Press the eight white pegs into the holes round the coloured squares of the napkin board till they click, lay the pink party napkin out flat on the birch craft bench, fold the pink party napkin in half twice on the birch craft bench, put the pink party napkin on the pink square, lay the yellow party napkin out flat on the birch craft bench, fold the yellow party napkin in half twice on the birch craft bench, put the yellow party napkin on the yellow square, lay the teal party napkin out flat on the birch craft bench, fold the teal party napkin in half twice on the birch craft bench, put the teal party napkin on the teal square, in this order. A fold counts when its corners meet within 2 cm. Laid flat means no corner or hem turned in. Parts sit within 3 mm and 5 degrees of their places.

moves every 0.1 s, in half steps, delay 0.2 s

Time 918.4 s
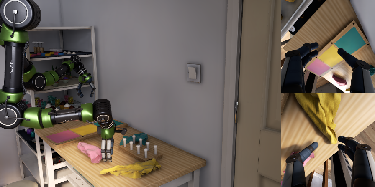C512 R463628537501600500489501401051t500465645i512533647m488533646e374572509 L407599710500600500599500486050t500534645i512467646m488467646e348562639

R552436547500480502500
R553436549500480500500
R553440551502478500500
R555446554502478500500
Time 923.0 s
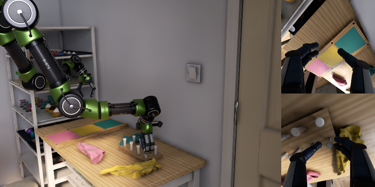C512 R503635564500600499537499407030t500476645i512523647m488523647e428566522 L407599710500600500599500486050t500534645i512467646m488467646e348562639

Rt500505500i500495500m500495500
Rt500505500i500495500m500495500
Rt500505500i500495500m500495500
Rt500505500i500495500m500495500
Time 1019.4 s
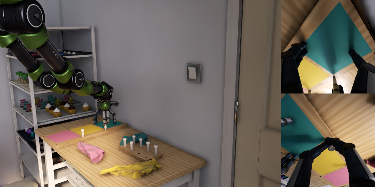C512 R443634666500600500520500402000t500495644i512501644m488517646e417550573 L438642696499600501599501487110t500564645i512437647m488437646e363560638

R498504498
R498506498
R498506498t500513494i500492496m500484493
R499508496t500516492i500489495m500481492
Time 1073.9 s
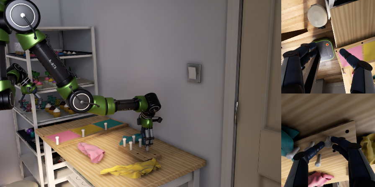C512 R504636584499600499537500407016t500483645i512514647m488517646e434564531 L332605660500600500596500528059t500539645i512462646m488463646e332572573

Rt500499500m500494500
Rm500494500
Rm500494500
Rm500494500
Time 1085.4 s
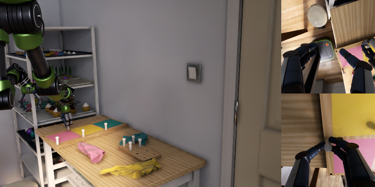C512 R382637669507599507570500428004t500486645i512510647m488504646e392556570 L332605660500600500596500528059t500539645i512462646m488463646e332572573

Rt500502500
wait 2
Rt500504498i500496498m500499499
Rt500509496i500492496m500495498
Rt500513494i500489495m500492496
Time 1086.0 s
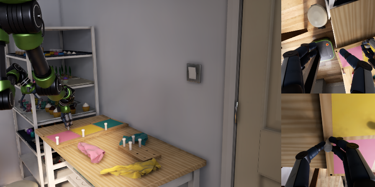C512 R382638669507599507570500428004t500486646i512511647m488504646e392555570 L332605660500600500596500528059t500539645i512462646m488463646e332572573

Rt500513494i500489495m500492496
Ri500488495m500494498
Ri500486494m500497499
hold
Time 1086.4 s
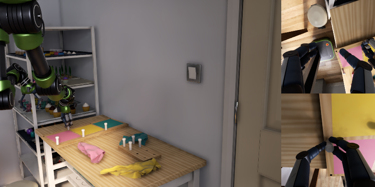C512 R382638669507599507570500428000t500490644i512511647m488499644e392555570 L332605660500600500596500528059t500539645i512462646m488463646e332572573

Rm500498499
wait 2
R498500498
hold
R498502498
R498504498
R498506498t500511495i500484493
R499506496t500513494i500486494m500493496
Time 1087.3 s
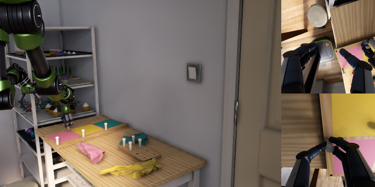C512 R382638669507599507570500428000t500490644i512510647m488499644e392555570 L332605660500600500596500528059t500539645i512462646m488463646e332572573

R499508496t500515493i500485494m500492496
R499508496i500485493
R501508496i500484493
R501510496
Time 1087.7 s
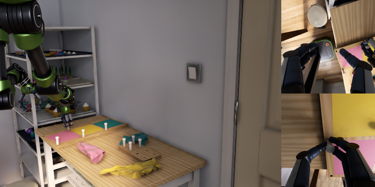C512 R382639669507599507570500428000t500491643i512510647m488498643e392555571 L332605660500600500596500528059t500539645i512462646m488463646e332572573

hold
hold
hold
R499508494
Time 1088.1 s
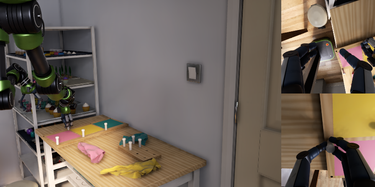C512 R382639670507599508570500428000t500492643i512510646m488497643e392554572 L332605660500600500596500528059t500539645i512462646m488463646e332572573

hold
R499510494
R500512492
R500514492
R500514492
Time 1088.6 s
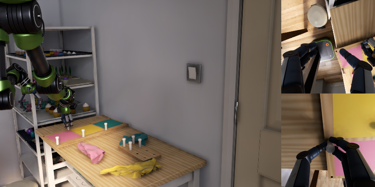C512 R382639670507599508570500428000t500492643i512510646m488497643e392554572 L332605660500600500596500528059t500539645i512462646m488463646e332572574

R500514492
R500514492
R500516492
hold
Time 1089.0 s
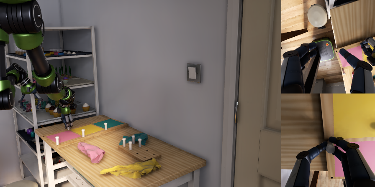C512 R382640670508599508570500428000t500492643i512510646m488497643e392554573 L332605660500600500596500528059t500539645i512462646m488463646e332572574

hold
hold
hold
hold
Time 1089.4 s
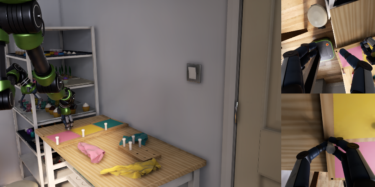C512 R382641670507599508570500428000t500492643i512510646m488497643e392553573 L332605660500600500596500528059t500539645i512462646m488463646e332572574

R500506492
R499504494
R499500494
R499498494
R499496496
R499494496
hold
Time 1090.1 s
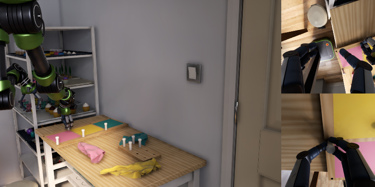C512 R382641670507599507570500428000t500492643i512510646m488497643e392553573 L332605660500600500596500528059t500539645i512462646m488463646e332572573

hold
R498494498
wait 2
R499498496
hold
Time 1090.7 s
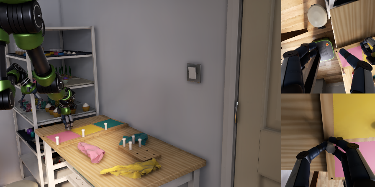C512 R382641670507599507570500428000t500492643i512510646m488497644e392554573 L332605660500600500596500528059t500539645i512462646m488463646e332572573

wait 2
Rm500493496
Rt500508496i500490495m500499498
Rt500494500i500504499m500514502
Rt500483502i500515500m500524503
Rt500480502i500517500
Rt500484502i500516500m500529503
Rt500493501i500508500m500517501
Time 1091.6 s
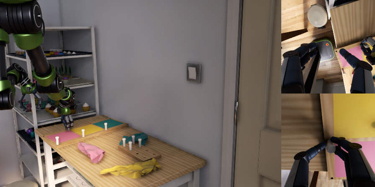C512 R382641670507599507570500428014t500483644i512517646m488510645e392554573 L332605660500600500596500528059t500539645i512462646m488463646e332572573

Ri500502500m500508500
Rm500499500
Rm500498500
Rm500498500
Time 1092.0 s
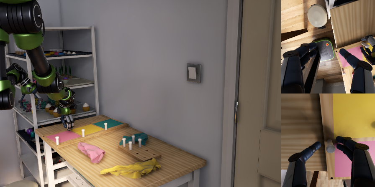C512 R382641670507599507570500428040t500472645i512528646m488529647e392554573 L332605660500600500596500528059t500539645i512462646m488463646e332572573

R500498498
R500498498
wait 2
R498476498 Lt500493500i500507500m500506500
R498452498 L501496496t500494500i500504500m500504500
R499426496 Li500504500m500504500
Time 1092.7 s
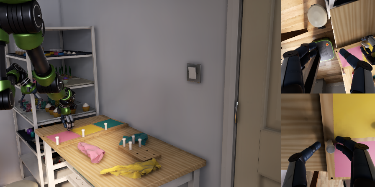C512 R382641670507599507570500428038t500472645i512527646m488527647e392553573 L332605660500600500596500528059t500539645i512462646m488463646e332572573

R504414493 L503496496i500503500m500502500
R512410482500502500500 Lt500496500i500505500m500505500
R525418466498504502500 L502498498t500496500i500505500
R540438445497506504500 L502498500t500496500i500505500m500505500
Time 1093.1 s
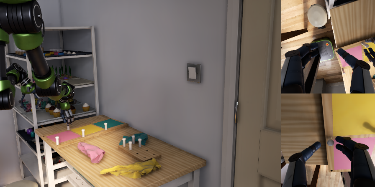C512 R382631670507599507570500428038t500472645i512527646m488527647e392557569 L332605660500600500596500528050t500533645i512467647m488467646e332572573

R553458429495508503500 L502498500500502500500t500496500i500504500m500505500
R559472418495510503500 L502498500t500494499i500505499m500505499
R561476416495510503500 L502498498500504500500t500498500i500502500m500502500
R561478418495510503500 L502498498t500495499i500505499m500504499
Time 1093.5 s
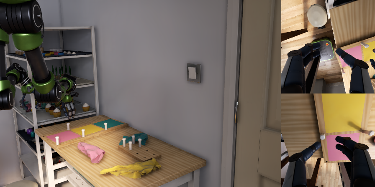C512 R388619663506600506567501426038t500472645i512527646m488527647e394563560 L332605660500600500596500528040t500529645i512472647m488472646e332572574

R561480420495508505500 L504500501t500501501i500499501m500500501
R563482421495508505500 L506500501500502498500
R563482421495508505500 L506500501500504498500
R563482419495510503500 L508500500i500499500
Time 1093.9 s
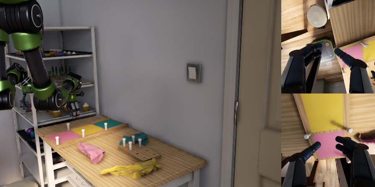C512 R398616649504600504563501422038t500472645i512527646m488527647e397569548 L333605660500600500596500526032t500525645i512476646m488476646e332573574

R561482416495510503500 L510500500500504500500
R558484414495510503500 L512498500
R554486411497512504500 L512498500500504500500
R551488408498514502500 L512498500500506500500
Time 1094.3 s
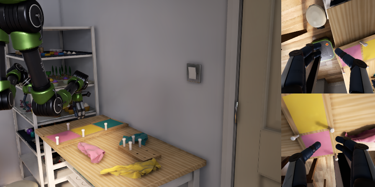C512 R409613636501600502559500419038t500472645i512527646m488527647e399572538 L334605661501600500597500524035t500527646i512474647m488474647e331573575

R545490407498516500500 L514498501500508500500
R543490405498516500500 L514498501500510500500
R541490404500516500500 L515498499500510500500
R541490404500518500500 L516498499500510500500
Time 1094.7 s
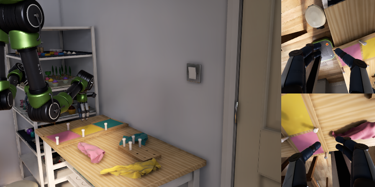C512 R418611621500600500553500415038t500472645i512527646m488527647e399575527 L337605661500600500598500521035t500527646i512474647m488474647e330573576

R541490404498518500500 L518498500500508500500
R541492404498518500500 L520498500500508498500
R539492404498516500500 L520498500500508498500
R541494406498516500500 L520498502500508500500
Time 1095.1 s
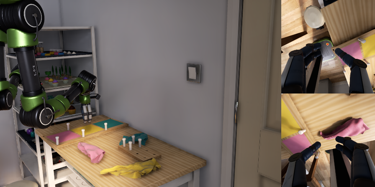C512 R425609606500600501544501410038t500472645i512527646m488527647e395576515 L340605662500600500599500516035t500527646i512474647m488474647e328573577

R543492409498518498500 L520500502500510500500
R545494409498518498500 L520500500500510500500
R545494407500518498500 L520498500500510498500
R545494407500516500500 L520498500500508498500
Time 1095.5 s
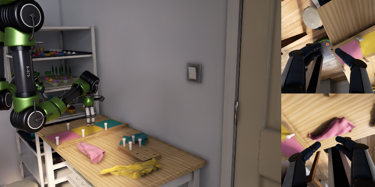C512 R433608590500600500535500406038t500472645i512527646m488527647e390576507 L343605662500600500599500511035t500527646i512474647m488474647e327574578

R545492405498518500500 L522498500500508500500
R543492405498520500500 L528500502500510500500
R541492404498522500500 L536500501500512500500
R537494405498524500500 L547502499500514500500
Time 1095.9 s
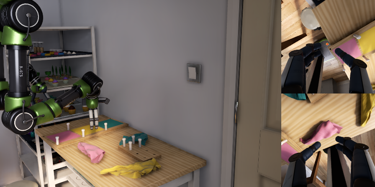C512 R441607575500600501525501403038t500472645i512527646m488527647e383575503 L347604662500600500600500506035t500527646i512474647m488474647e326574579

R535494405498526500500 L555502499500516500500
R532494402498528500500 L560504498500516498500
R532494400498530498500 L562504496500516498500
R532494400498530498500 L560506496500516498500
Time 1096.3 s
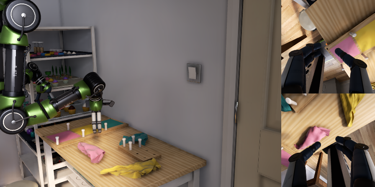C512 R448606559500600501511501401038t500472645i512527646m488527647e377574503 L354605663500600499600500498035t500527646i512474647m488474647e324575582

R534494401498530500500 L560504498500518500500
R536494403498530500500 L562504498500518498500
R536496403498530500500 L562504496500516498500
R534496403498530500500 L562504496500516498500
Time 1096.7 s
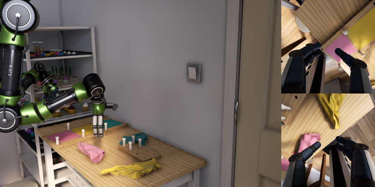C512 R453605542500600501494501400038t500472645i512527646m488527647e372574507 L365606662500600500599500488035t500527646i512474647m488474647e323575586

R531496404498530500500 L560502496500516498500
R527496418498526500500 L552502494500514500500
R521496435498520500500 L542502496500512500500
R514496460 L525502497
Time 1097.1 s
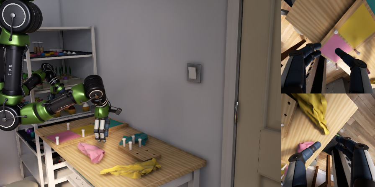C512 R459604526500600501477501403038t500472645i512527646m488527647e373574512 L375607662500600500598500479035t500527646i512474647m488474647e323576591

hold
L502498498
L498498498500500498500
hold
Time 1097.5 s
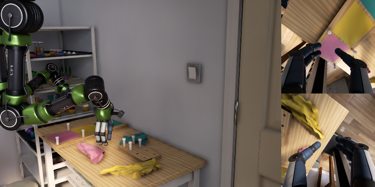C512 R462604518500600500469500405038t500472645i512527646m488527647e376575514 L381607662500600500596500474035t500527646i512474647m488474647e324576595

hold
hold
hold
R498500500
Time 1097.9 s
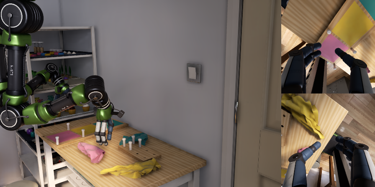C512 R462604518500600500469500405038t500472645i512527646m488527647e376575514 L381607662500600500596499474035t500527646i512474647m488474647e324576594

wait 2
R498500500 L516500491500504500500
L534502480500508500500
L560504467500514500500
L574506456500516500500
L583506451500518500500
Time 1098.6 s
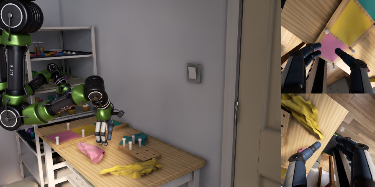C512 R462604518500600500469500405038t500472645i512527646m488527647e376575514 L384607660500600500596500471035t500527646i512474647m488474647e324576595

L587506450500520500500
L588506448500520498500
L588506446500520498500
L588508446500520498500
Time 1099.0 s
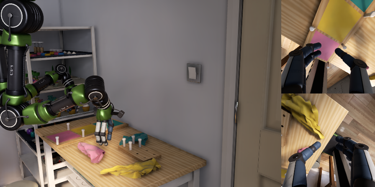C512 R462604518500600500469500405038t500472645i512527646m488527647e376575514 L399608652499600500592501461035t500527646i512474647m488474647e325576598

L588508446498520498500
L588510446498520498500
L588510448498520498500
L588510448500520500500
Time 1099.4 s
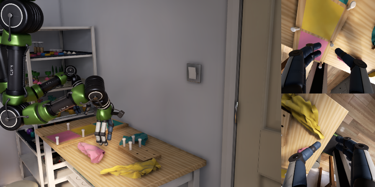C512 R462604518500600500469500405038t500472645i512527646m488527647e376575514 L414610644500600500587500450035t500527646i512474647m488474647e331576603

L590508448500520500500
L586506446500518500500
L583504443498516498500
L578504438498516498500
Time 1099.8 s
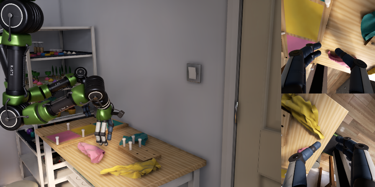C512 R462604518500600500469500405038t500472645i512527646m488527647e376575514 L429612635499600500580501441035t500527646i512474647m488474647e339575606

L576504436498516498500
L574506433500514498500
L576506434500514498500
L576508434500514498500
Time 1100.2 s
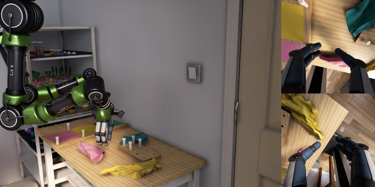C512 R462604518500600500469500405038t500472645i512527646m488527647e376575514 L443613625500600500575500433035t500527646i512474647m488474647e349573608

L578510434500514498500
L576508434498514500500
L575506431498514500500
L575504431498514498500
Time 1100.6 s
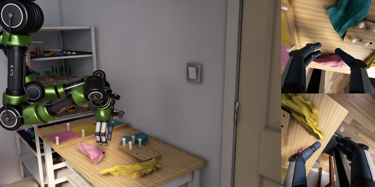C512 R462604518500600500469500405038t500472645i512527646m488527647e376575514 L456615614500600500569501428035t500527646i512474647m488474647e359570608

L574508433500514498500
L565526441500512498500
L552544453500510498500
L531554469
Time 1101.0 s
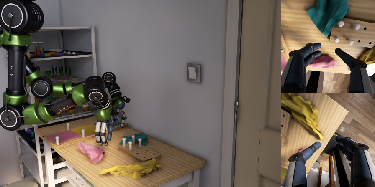C512 R463604518500600500469500405038t500472645i512527646m488527647e376575514 L470616603500600500563500422035t500527646i512474647m488474647e371565606

L513550486
L501534496
L498516500
hold
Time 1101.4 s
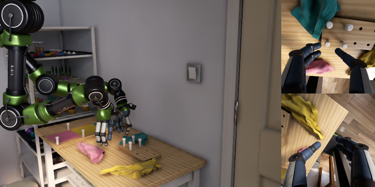C512 R463604518500600500469500405038t500472645i512527646m488527647e376575514 L475625598500600500560500420035t500527646i512474647m488474647e379560604

hold
hold
L498506502
L498514502
L498524502500502500500
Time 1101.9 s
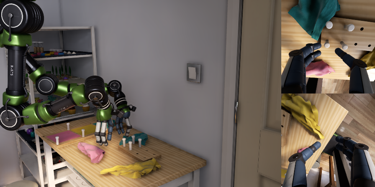C512 R463604518500600500469500405038t500472645i512527646m488527647e376575514 L475626598500600500560500420035t500527646i512474647m488474647e379560604

L498530500
L498534500
L496536499
L496530501
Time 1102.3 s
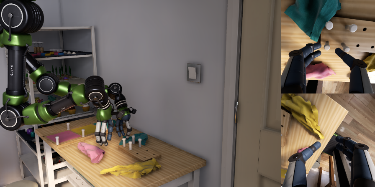C512 R463604518500600500469500405038t500472645i512527646m488527647e376575514 L475631598500600500559500420035t500527646i512474647m488474647e380560605

L496524501
hold
hold
L498500502
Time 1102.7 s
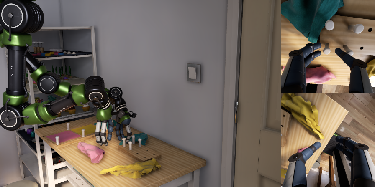C512 R463604518500600500469500405038t500472645i512527646m488527647e376575514 L475636598500600500559500420035t500527646i512474647m488474647e381559605

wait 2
Lt500495500i500505500m500506500
hold
Lt500495500i500505500
Lt500495500i500505500m500506500
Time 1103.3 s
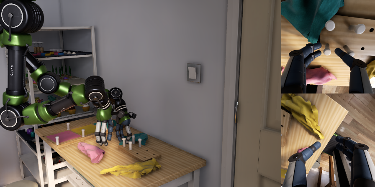C512 R463604518500600500469500405038t500472645i512527646m488527647e376575514 L475636599500600500559500420031t500525646i512476647m488476647e381559605

Lt500495500i500505500m500506500
Lt500495500i500505500m500506500
Lt500495500i500506500m500506500
Lt500495500i500506500m500506500
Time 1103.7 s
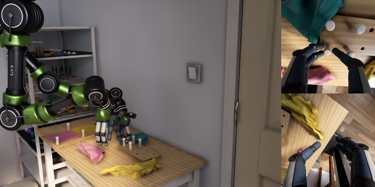C512 R463604518500600500469500405038t500472645i512527646m488527647e376575514 L475636599500600500559500420019t500519646i512482647m488483647e381559605

Lt500495500i500506500m500506500
Lt500495500i500506500m500506500
Lt500494500i500506500m500506500
Lt500498499i500502499m500502499
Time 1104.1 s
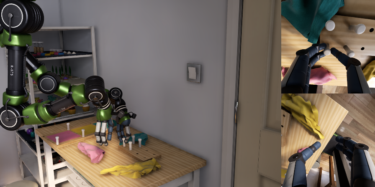C512 R463604518500600500469500405038t500472645i512527646m488527647e376575514 L475636599500600500559500420007t500513646i512488647m488490647e381559605

Lt500494497i500505497m500505497
Lt500489494i500509495m500508495
Lt500486493i500511495m500510495
hold
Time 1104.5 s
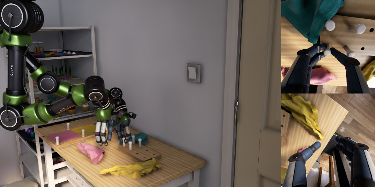C512 R463604518500600500469500405038t500472645i512527646m488527647e376575514 L475636599500600500559500420003t500511645i512490647m488492646e381559605

Li500511496
Lt500489495m500507497
Li500511495
hold
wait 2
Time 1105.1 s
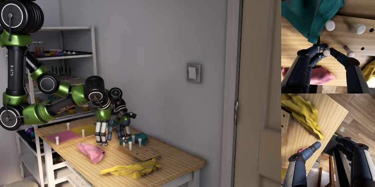C512 R463604518500600500469500405038t500472645i512527646m488527647e376575514 L475636599500600500559500420000t500509644i512490646m488494645e381559605

hold
hold
L498488500
L496478499
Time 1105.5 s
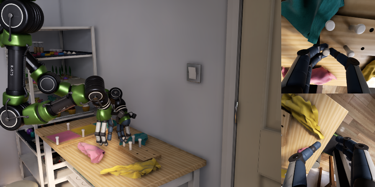C512 R463604518500600500469500405038t500472645i512527646m488527647e376575514 L475636599500600500559500420000t500509644i512491646m488494645e381559605

L498466500
L498460500
L498462500
L498468502
